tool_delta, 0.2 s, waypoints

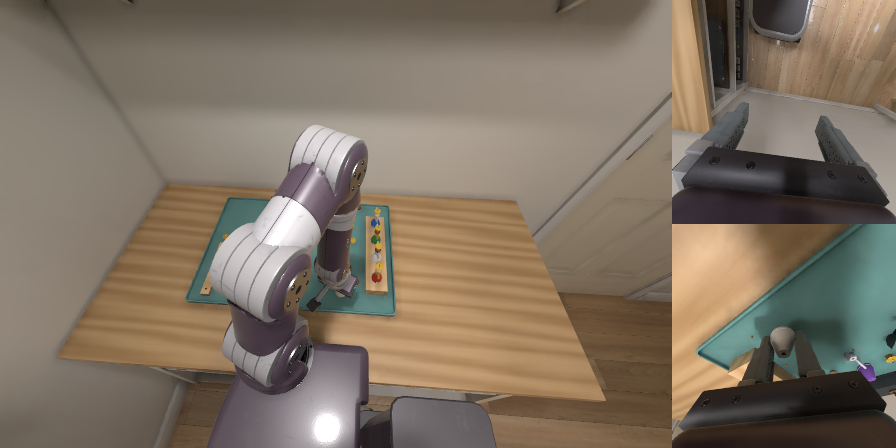R 17 736 337, 12 97 20, -87 0 49, 31. L -468 513 -131, 0 100 0, -7 0 -100, 94. Base. Head -86 52. Camera 1588, 0 79 61, 100 0 0

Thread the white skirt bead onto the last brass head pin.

R494500475500500500497 L500500500500500500500 B500500500 E501500
